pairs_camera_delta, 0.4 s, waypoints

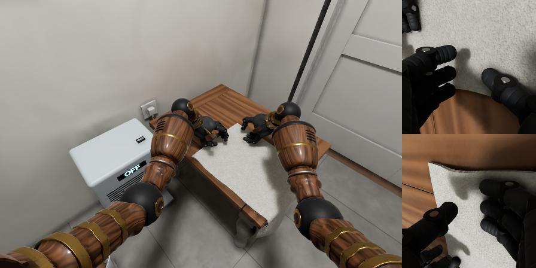R 201 -9 881, -40 26 88, 56 83 0, 22, tips 0 -21 145, 23 19 147, 0 19 147, -23 19 147. L 72 23 848, 58 46 67, -69 71 11, 26, tips 0 22 145, 23 -21 146, 0 -21 146, -23 -21 146. Head 3 46. Camera 1104, 0 -70 -72

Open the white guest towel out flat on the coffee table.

R: position x=-38 y=-38 z=+22 rotation rx=+2.9 ry=-1.2 rz=+2.8 grip=+7 thumb thumb_x=+0 thumb_y=-4 thumb_z=+1 index index_x=+0 index_y=+5 index_z=+1 middle middle_x=+0 middle_y=+5 middle_z=+1 ring ring_x=+0 ring_y=+6 ring_z=+1 | L: position x=-40 y=-33 z=+37 rotation rx=+5.2 ry=-10.6 rz=-0.1 grip=+6 thumb thumb_x=+0 thumb_y=+5 thumb_z=+1 index index_x=+0 index_y=+0 index_z=+0 middle middle_x=+0 middle_y=-1 middle_z=+0 ring ring_x=+0 ring_y=+0 ring_z=+0
